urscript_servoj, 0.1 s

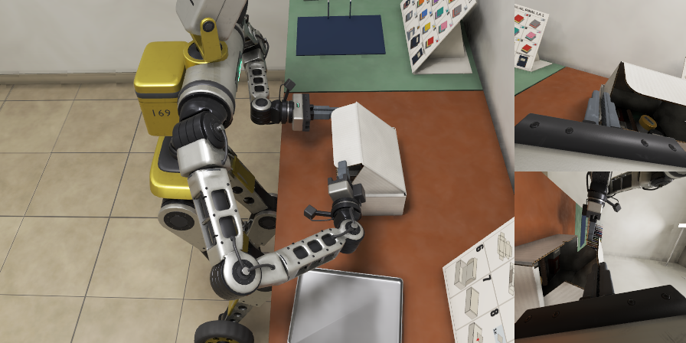R joints 28 60 -55 104 -21 54 -39, 360 -105 173, -2 100 0, -36 -1 93, 2. L joints 8 44 -78 132 111 83 92, 345 141 130, 100 5 -8, 5 -100 3, 6. Torso joints 388. Base. Camera 298 -1066 1221, -11 67 -74, 99 8 -7
servoj([0.4931, 1.0468, -0.9675, 1.8084, -0.3691, 0.9419, -0.6759]) # right
rq_move(251) # right
servoj([0.1403, 0.7665, -1.3543, 2.3009, 1.9389, 1.4561, 1.5978]) # left
rq_move(240) # left
set_torso([0.388])
set_base([0.000, 0.000, 0.0000])

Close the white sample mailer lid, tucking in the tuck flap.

servoj([0.4669, 1.0190, -0.9372, 1.7794, -0.4034, 0.9590, -0.8130]) # right
rq_move(255) # right
servoj([0.1493, 0.7702, -1.3447, 2.3137, 1.9502, 1.4539, 1.5797]) # left
rq_move(236) # left
set_base([0.000, 0.000, -0.0001])
